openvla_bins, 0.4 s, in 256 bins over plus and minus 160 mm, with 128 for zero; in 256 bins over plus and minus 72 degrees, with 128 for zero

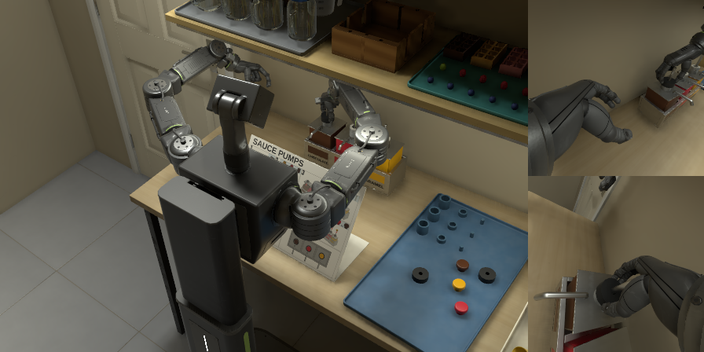R 218 -208 2028, 6 75 66, -24 -63 74, 39, tips 12 13 104, 20 65 105, 5 64 105, -8 34 51, -17 33 46. L -11 -314 2095, 44 89 10, -80 44 -42, 49, tips 13 -8 104, 20 -70 106, 5 -70 106, -8 -34 55, -18 -33 50. Base. Camera 1391, -6 -75 -66

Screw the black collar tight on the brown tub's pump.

128 128 129 129 151 148 78 129 128 129 128 128 128 128 128 128 128 128 127 128 128 126 128 128 128 128 128 128 154 128 128 128 128 128 128 128 128 128 128 128 128 128 128 128 128 128 128
